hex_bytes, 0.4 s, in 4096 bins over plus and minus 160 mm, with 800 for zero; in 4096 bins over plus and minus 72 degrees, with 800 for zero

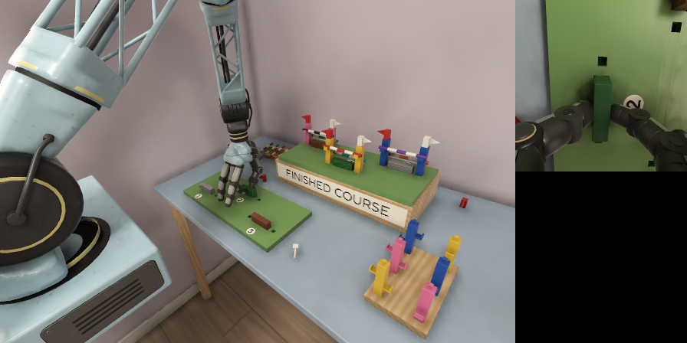R -95 498 766, 1 99 -10, -73 -6 -68, 11, tips 0 -18 174, 30 108 170, 0 16 176, -30 95 177. Base. Camera 544, -6 50 87, 99 12 0

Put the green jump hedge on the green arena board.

8147FC8408087907FCFFF800800800800800800800800800800800800800800800
